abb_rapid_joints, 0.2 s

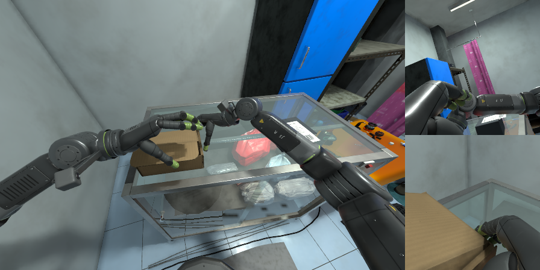R joints 81 16 -60 79 -90 61 -162, 547 98 54, -39 46 -80, 70 71 7, 96, tips 15 -13 123, 21 105 124, 4 106 126, -13 107 122, -28 104 102. L joints 44 68 -24 136 115 -24 -12, 394 91 183, 14 -80 -58, -45 47 -76, 96, tips 15 12 123, 21 -106 124, 4 -106 125, -13 -107 122, -28 -103 103. Torso joints 158. Base. Head 8 32. Camera 185 14 426, 71 12 -69, 14 -99 -3
T_ROB_R: MoveAbsJ [80.8,16.2,-59.8,79.4,-89.8,61.0,-162.5], vmax, fine, tool0;
T_ROB_R: g_MoveTo 96.0;
T_ROB_R: Set_thumb [14.7,-12.7,122.8];
T_ROB_R: Set_index [21.0,105.2,124.4];
T_ROB_R: Set_middle [4.3,106.5,125.6];
T_ROB_R: Set_ring [-12.5,106.7,122.0];
T_ROB_R: Set_little [-28.2,104.2,102.3];
T_ROB_L: MoveAbsJ [43.7,67.7,-23.9,135.9,115.3,-24.0,-12.1], vmax, fine, tool0;
T_ROB_L: g_MoveTo 96.0;
T_ROB_L: Set_thumb [15.3,11.8,123.2];
T_ROB_L: Set_index [20.8,-106.1,124.0];
T_ROB_L: Set_middle [4.1,-106.2,125.0];
T_ROB_L: Set_ring [-12.9,-107.1,121.9];
T_ROB_L: Set_little [-27.9,-103.2,102.9];
Set_torso [157.6];
Set_base [0.0,0.0,0.0];
Set_head [8.0,32.0];

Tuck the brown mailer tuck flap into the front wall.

T_ROB_R: MoveAbsJ [80.6,16.3,-59.8,79.7,-89.9,60.8,-162.5], vmax, fine, tool0;
T_ROB_R: Set_thumb [14.8,-12.6,122.9];
T_ROB_R: Set_index [21.0,105.5,124.5];
T_ROB_R: Set_middle [4.4,106.3,125.7];
T_ROB_R: Set_little [-27.8,104.5,101.8];
T_ROB_L: MoveAbsJ [43.0,67.2,-23.6,135.1,115.5,-24.5,-13.4], vmax, fine, tool0;
T_ROB_L: Set_thumb [15.5,11.8,123.2];
T_ROB_L: Set_index [20.7,-106.3,124.2];
T_ROB_L: Set_middle [4.1,-106.1,125.4];
T_ROB_L: Set_ring [-12.8,-106.3,121.9];
T_ROB_L: Set_little [-28.3,-104.4,101.9];
Set_base [0.0,0.1,0.0];
